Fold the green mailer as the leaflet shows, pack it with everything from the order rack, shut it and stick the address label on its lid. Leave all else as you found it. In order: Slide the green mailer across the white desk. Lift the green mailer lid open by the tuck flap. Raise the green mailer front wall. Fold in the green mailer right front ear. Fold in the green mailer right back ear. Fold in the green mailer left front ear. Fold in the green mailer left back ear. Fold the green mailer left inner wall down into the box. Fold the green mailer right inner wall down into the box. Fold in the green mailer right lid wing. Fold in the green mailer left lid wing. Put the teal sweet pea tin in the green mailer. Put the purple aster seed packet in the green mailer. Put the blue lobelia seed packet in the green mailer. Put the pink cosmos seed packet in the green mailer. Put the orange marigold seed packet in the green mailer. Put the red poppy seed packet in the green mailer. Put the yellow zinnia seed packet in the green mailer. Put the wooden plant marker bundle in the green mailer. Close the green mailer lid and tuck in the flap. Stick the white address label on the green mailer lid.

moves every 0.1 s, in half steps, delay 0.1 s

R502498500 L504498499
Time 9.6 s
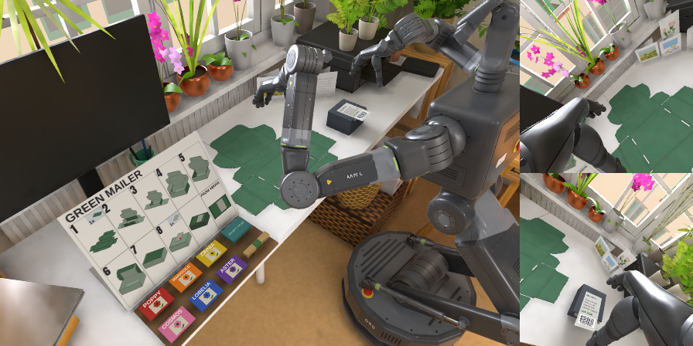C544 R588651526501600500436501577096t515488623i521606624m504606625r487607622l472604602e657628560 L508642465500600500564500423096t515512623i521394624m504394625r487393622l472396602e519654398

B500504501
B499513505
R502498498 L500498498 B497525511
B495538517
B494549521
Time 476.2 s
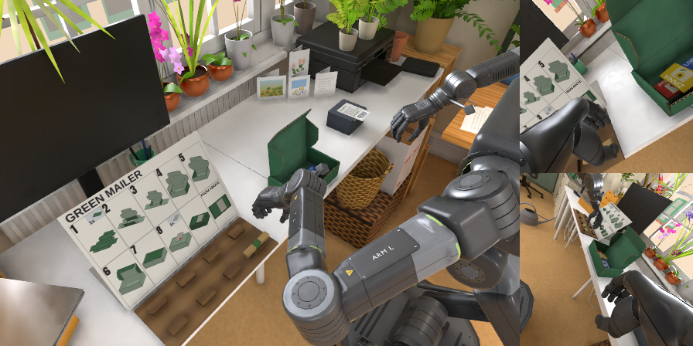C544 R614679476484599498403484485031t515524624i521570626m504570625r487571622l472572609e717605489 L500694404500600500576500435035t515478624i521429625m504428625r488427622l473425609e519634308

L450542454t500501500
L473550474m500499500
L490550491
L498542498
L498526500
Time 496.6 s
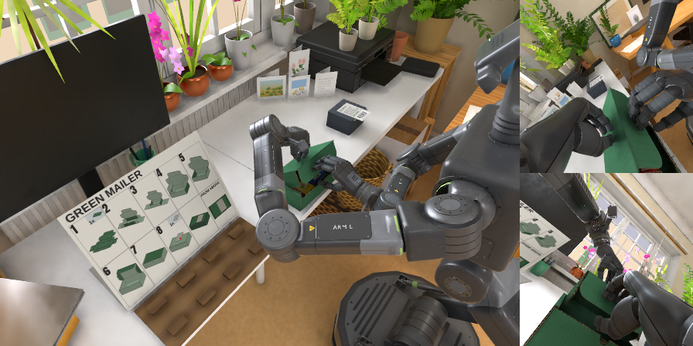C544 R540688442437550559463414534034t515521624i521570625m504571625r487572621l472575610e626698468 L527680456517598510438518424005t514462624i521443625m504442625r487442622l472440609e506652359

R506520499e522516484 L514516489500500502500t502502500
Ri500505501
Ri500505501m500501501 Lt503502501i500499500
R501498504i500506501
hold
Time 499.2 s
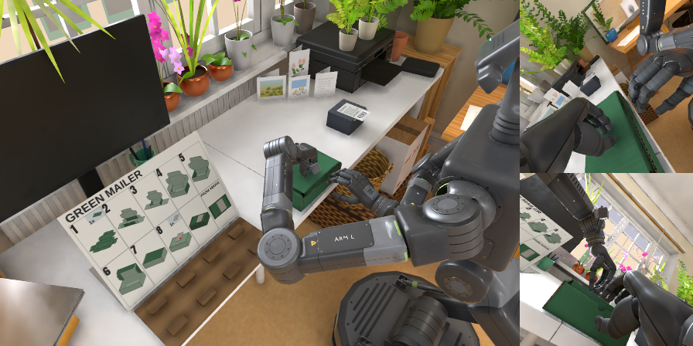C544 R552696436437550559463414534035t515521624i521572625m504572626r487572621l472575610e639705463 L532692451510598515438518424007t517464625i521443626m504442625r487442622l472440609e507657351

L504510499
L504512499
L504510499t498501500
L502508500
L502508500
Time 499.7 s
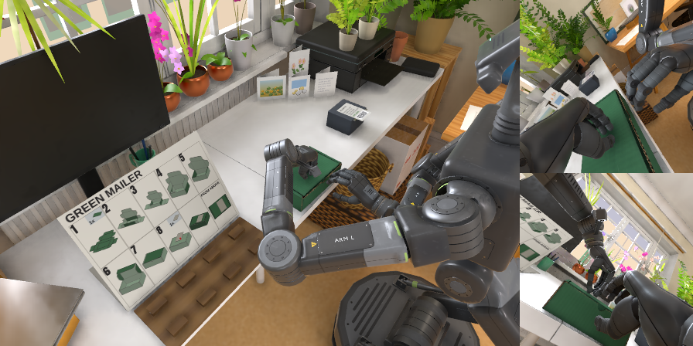C544 R551696436437550559463414534035t515521624i521572625m504572626r487572621l472575610e639705463 L532694451510598515438518424007t515464624i521443626m504442625r487442622l472440609e507658350

L502510500t499501501
L502510500
L504512499
L504516501
L502498502t500502501
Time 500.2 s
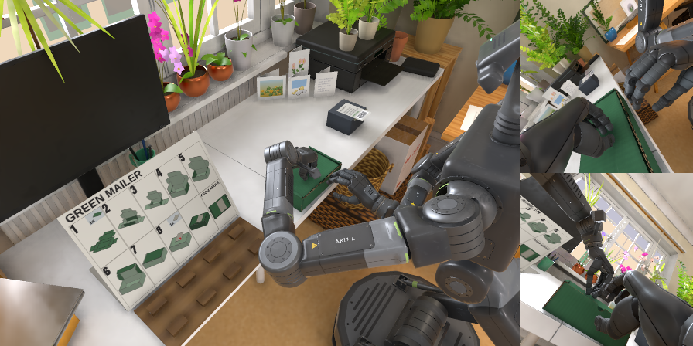C544 R552696436437550559463414534035t515521624i521572625m504572626r487572621l472575610e639705463 L532695451509598516438518424005t514463624i521443626m504442625r487442622l472440609e507659350

Lt500503501
L503498504500500500500
Lt500503501
hold
L502500500
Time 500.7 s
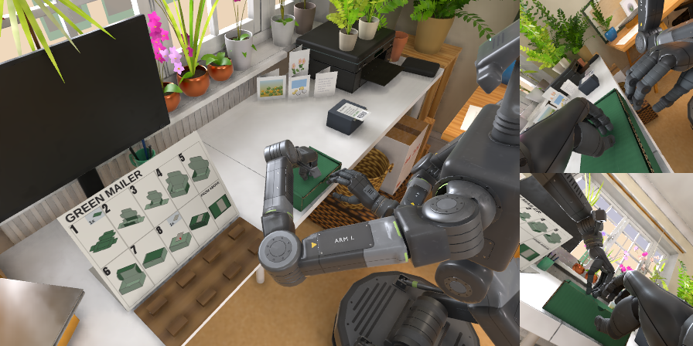C544 R552696436437550559463414534035t515521624i521572625m504572626r487572621l472575610e639705463 L532695451509598516438518424007t515464625i521443626m504442625r487442622l472440609e507659350

Lt500502500
L502496500
L502492502
L502484502
L500474502t500499500
L499464504
L496456511
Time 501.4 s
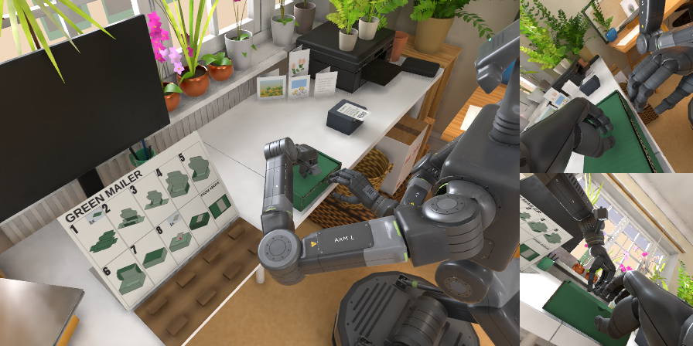C544 R551696437437550559463414534035t515521624i521572625m504572626r487572621l472575610e639705463 L531691451509598516438518424008t515465625i521443626m504442625r487442622l472440609e507657351

L491456522
L486460529
L483466533
L482472537
L484482535
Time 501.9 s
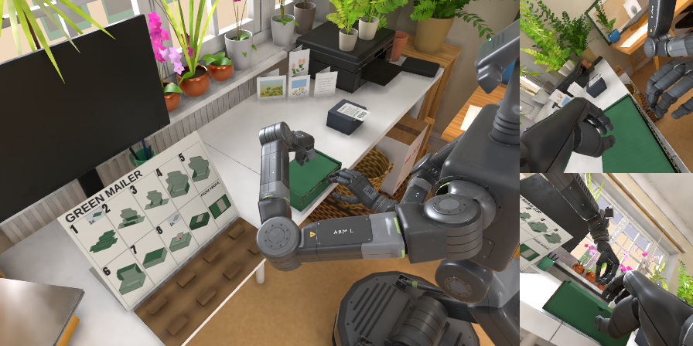C544 R551696437437550559463414534035t515521624i521572625m504572626r487572621l472575610e639705463 L528683457510598515438518424007t515464625i521443626m504442625r487442622l472440609e506654356

L485490531
L493494517
hold
L502498502
hold
hold
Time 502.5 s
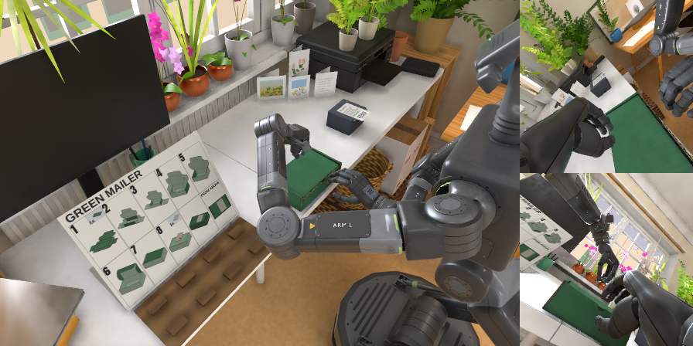C544 R552696436437550559463414534035t515521624i521572625m504572626r487572621l472575610e639705463 L526681462510598516438518424007t515464625i521443626m504442625r487442622l472440609e507653362

R512496512
R527496526502500502500
R544494545503498504500
R554492558505498505500e559478563
R562492571505498507500
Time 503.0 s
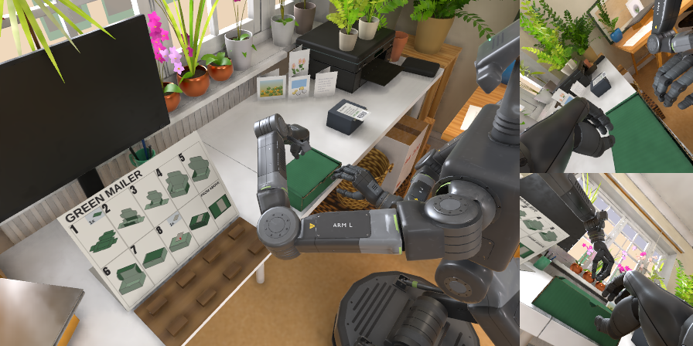C544 R558695444435549559464413532035t515521624i521572625m504572626r487572621l472575610e647703470 L526681462510598516438518424007t515464625i521443626m504442625r487442622l472440609e507653362

R563494577505498507500 L502498500
R566496582505496507500e584452577
R567496586507498507500
R567496588507498507500
R569498588508500509500e587428559
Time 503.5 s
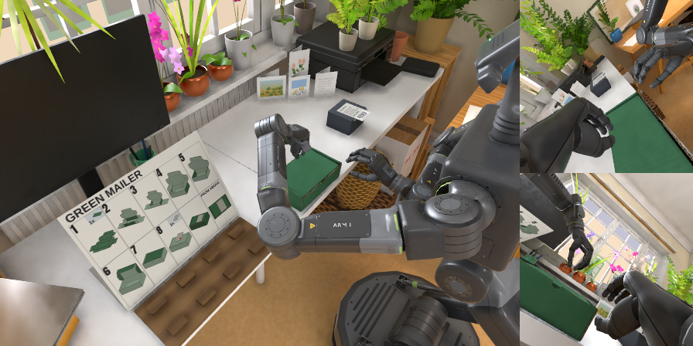C544 R572694461432543559468410528035t515521624i521572625m504572626r487572621l472575610e662694484 L526682462509598515438518424007t515464625i521443626m504442625r487442622l472440609e507653362

R567498586508500509500
R567502586508500509500
R565502587508500509500
R565502587510500509500
R561500587510502509500e556428521
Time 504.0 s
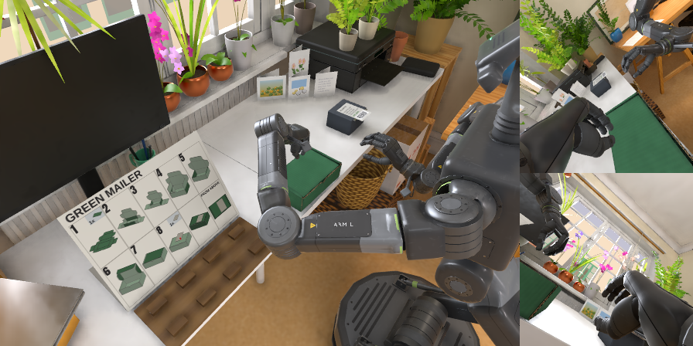C544 R589694484428533561475406521035t515521624i521572625m504572626r487572621l472575610e686673497 L526681462509598515438518424007t515464625i521443626m504442625r487442622l472440609e507653362

R559500588508502509500
R554498592508502509500
R552498597508500509500
R541498599507500507500
R530498594505500505500
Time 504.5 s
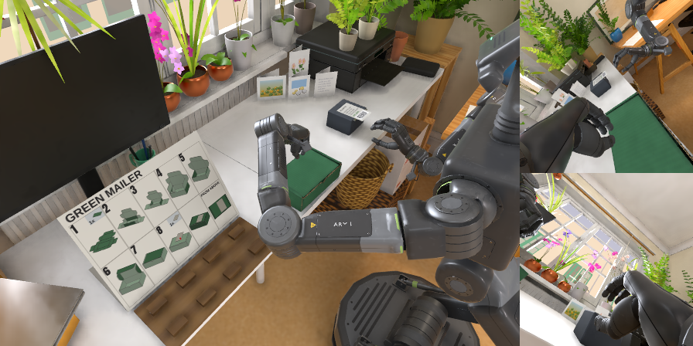C544 R601694507426524563482403515035t515521624i521572625m504572626r487572621l472575610e696658499 L526681462509598515438518424007t515464625i521443626m504442625r487442622l472440609e507653362

R516500583
R509500567500502502500
R503498552502502502500
R503498542
R502498526
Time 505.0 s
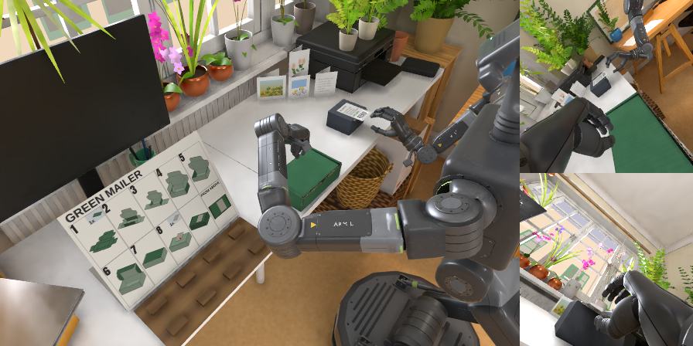C544 R603695522426522564483402514035t515521624i521572625m504572626r487572621l472575610e697655500 L526681462509598515438518424007t515464625i521443626m504442625r487442622l472440609e507653362

hold
R500498500
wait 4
R497496494
hold
hold
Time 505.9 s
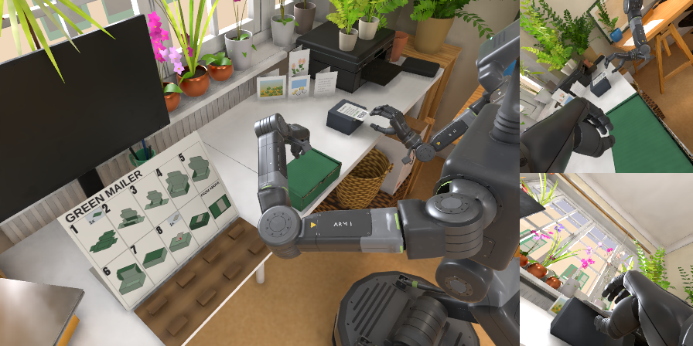C544 R603695525426522564483402514035t515521624i521572625m504572626r487572621l472575610e697655500 L526681462509598515438518424007t515464625i521443626m504442625r487442622l472440609e507653362

hold
R489500508t500501500m500499500r500499500l500499500
R479502518t500505499i500497499m500498499r500497500l500497500
R474500525t500502500i500498500m500497500r500498500l500499500
R475498522t500503500m500499500r500495500l500495500e481506509
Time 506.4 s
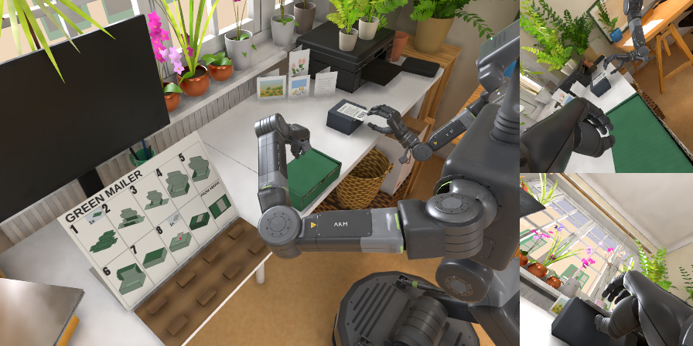C544 R600695528426521564484402514030t515524624i521570625m504570625r487570621l472573610e695656500 L526681462509598515438518424007t515464625i521443626m504442625r487442622l472440609e507653362

R481498517t501509498i500496499m500497499
R486498512t500503500i500497500m500496500
Rt500503500i500498500m500498500
Rt500510498i500495499m500497499
R500498498t500498500i500501500m499500500
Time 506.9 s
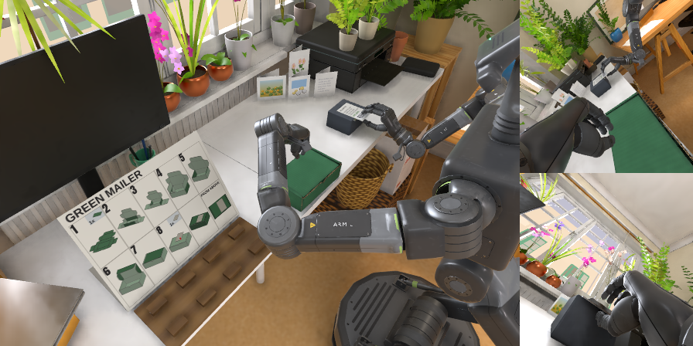C544 R597695531426521564483402514019t515532623i521566625m504566625r487566621l472569610e693657502 L526681462509598515438518424007t515464625i521443626m504442625r487442622l472440609e507653362

Rt500502500i500498500m500498500r500495500l500495500
Rt499496502i500501501m500500501r500498500l500497500
Rt500501501i500497500m500496500r500495500l500494500
Rt500502501i500497501m500496501r500495500l500494500
Rt500504500i500496500m500495500l500494500
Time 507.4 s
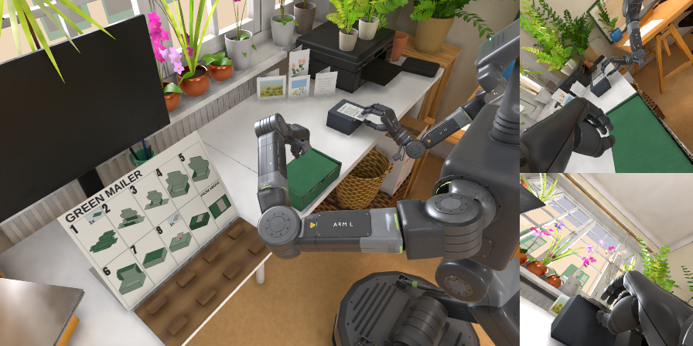C544 R597696531426522564483402514017t515531624i521564625m504563625r487562622l472563610e693657502 L526681462509598515438518424007t515464625i521443626m504442625r487442622l472440609e507653362

Rt500504500i500496500m500495500r500495500l500493499
Rt500505500i500495500m500494500r500495500l500493499
Rt500504500i500496500m500495500r500495500
Rt500504500i500495500m500494500r500495500
Rt500505500i500495500m500494500
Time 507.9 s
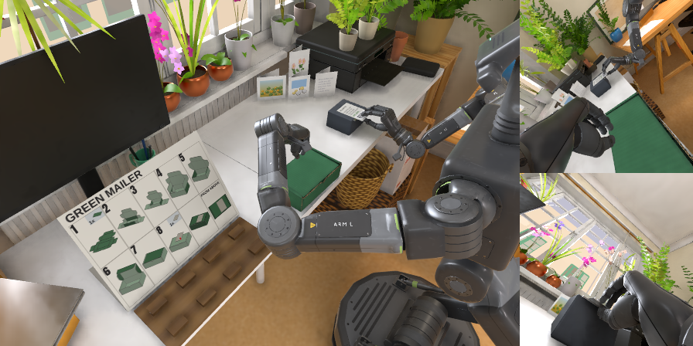C544 R597696531426522564483402514002t515538624i521557625m504554626r487553622l472553609e693657502 L526681462509598515438518424007t515464625i521443626m504442625r487442622l472440609e507653362

Rt500505500i500495500
Rt500502499m500498499l501499501
Rt501511496i500496498m501496498r501498499l501497501
Rt502519492i499492496m501494496r501497499
Rt502523490i499490495m501493496r501496498
